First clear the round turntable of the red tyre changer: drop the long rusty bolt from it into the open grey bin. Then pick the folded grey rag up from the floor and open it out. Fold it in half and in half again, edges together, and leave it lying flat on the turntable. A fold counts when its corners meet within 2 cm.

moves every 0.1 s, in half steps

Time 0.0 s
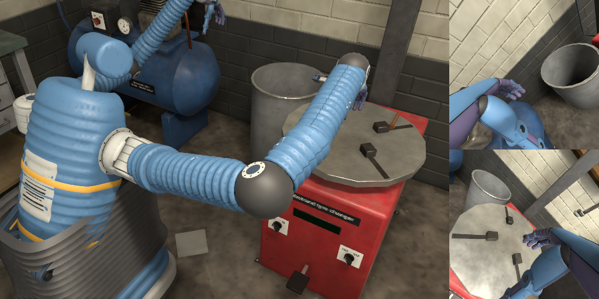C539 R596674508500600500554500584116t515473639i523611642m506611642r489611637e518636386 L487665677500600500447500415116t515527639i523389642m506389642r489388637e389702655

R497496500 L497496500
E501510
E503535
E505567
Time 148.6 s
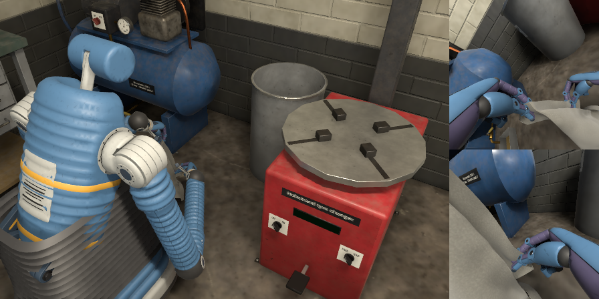C539 R437845634429559538547499588000t516534644i525544642m506544643r491536557e464817471 L417795634495599514447509416000t513461644i525452644m504453641r490464557e293794606

R539482469493504483500 L507498493500500497500
R541478468493502480500 L507498493500500497500
R545476470493502480500 L507498493500500497500
R544476468493504480500 L507500493499500496500
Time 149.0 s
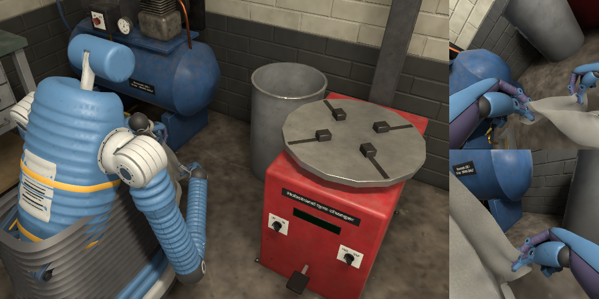C539 R446842627439570536549497587000t516534644i525544642m506544643r491536557e465816466 L418796633497599514447510416000t513461644i525452644m504453641r490464557e294795605

R543474467492504479500 L509500491
R543468464492504479500 L509500491500500497500
R541464465492504479500 L510500493500500497500
R540462463491504477500 L510502493499500496500
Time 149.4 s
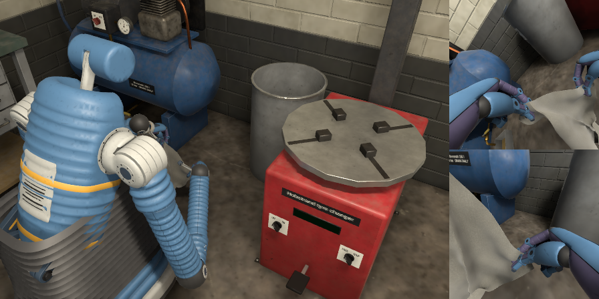C539 R455836619452581533551495586000t517534644i525544643m506544643r491536557e467816460 L420797631499599514447511416000t513461644i525452644m504453641r490464557e295796604

R537458463491502477500 L510500493
R535456463491502477500 L507502493500502497500
R536456464491504477500 L507502493500502497500
R534456465491504477500t502544489 L507504493499500496500
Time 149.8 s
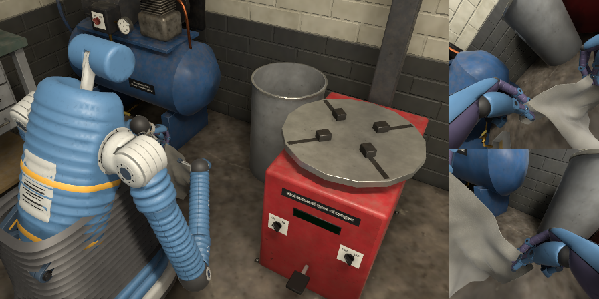C539 R463828611466590528552493585000t517534644i525544643m506544643r491536557e470814457 L422798630501599513447512416000t513461644i525452644m504453641r490464557e295797602

R531456465491504477500e527492493 L509504491e500502497
R525454467491504477500 L507506493498500497500
R519452469492504479500 L507504493
R516452471490502480500t502544489 L506504491500500497500
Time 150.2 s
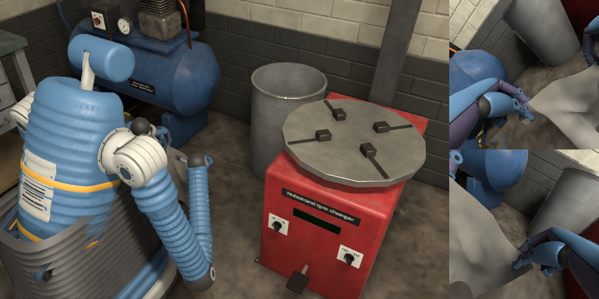C539 R469819604481596523553490584000t517534644i525544643m506544643r491536557e474813456 L424799628503599512447512416000t513461644i525452644m504453641r490464557e295798601

R517456475491502481500 L509504491500500497500
R515458479491504481500 L507504493500500497500
R512460479493504480500 L505504494500500497500
R508460480494502482500 L504504492500500497500
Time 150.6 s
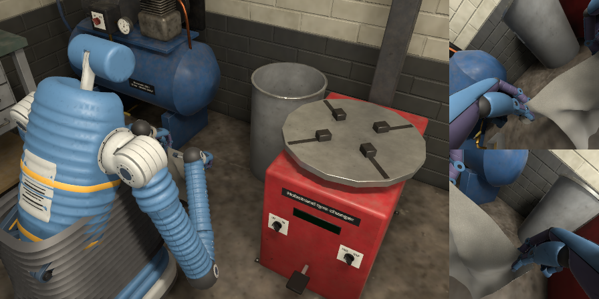C539 R472811599495598518554488584000t517534644i525544643m506544643r491536557e477812458 L425801627505599512447513416000t513461644i525452644m504453641r490464557e295799600

R503462480494502485500 L504504492500502497500
R503462483492502486500i491480489 L504504495
R505464486493502487500e517496520 L505502496499500498500
R505470489496502488500 L505502496
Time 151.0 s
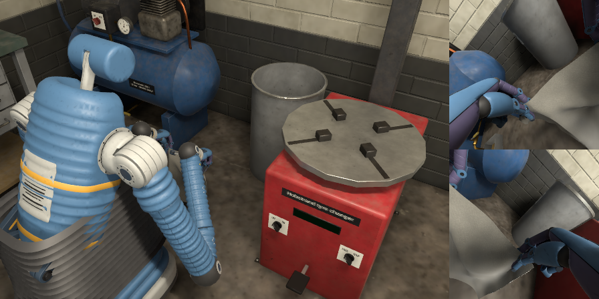C539 R473804595505599513553486583000t517534644i526544643m506544643r491536557e480812461 L426802626507599512447513416000t513461644i525452644m504453641r490464557e295800598

R501478492496502491500 L504500495500500497500
R499486496
hold
hold
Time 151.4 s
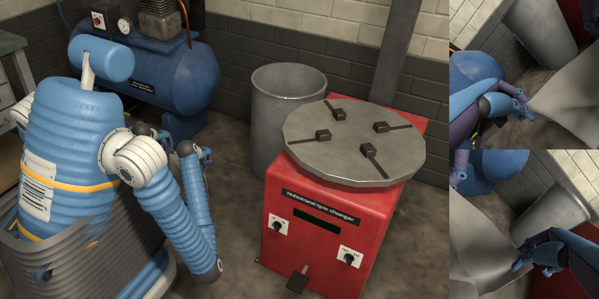C539 R474802594508599511554486583000t517534644i526544643m506544643r491536557e481811462 L427803625508599512447514416000t513461644i525452644m504453641r490464557e295800598

R500496500 L500498500
hold
hold
hold
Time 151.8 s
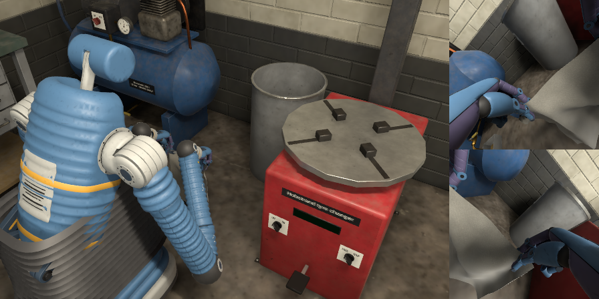C539 R474802594508599511554486583000t517534644i526544643m506544643r491536557e481811462 L427803625508599512447514416000t513461644i525452644m504453641r490464557e295800598

hold
hold
hold
hold
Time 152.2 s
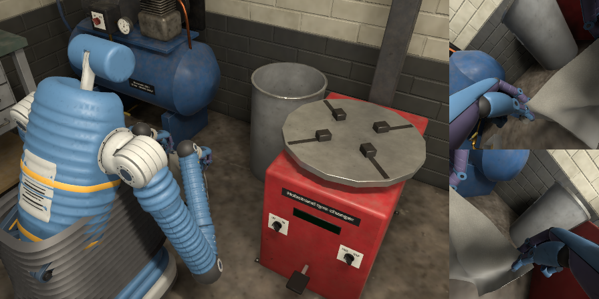C539 R474802594508599511554486583000t517534644i526544643m506544643r491536557e481811463 L427803625508599512447514416000t513461644i525452644m504453641r490464557e295800598

hold
hold
hold
hold
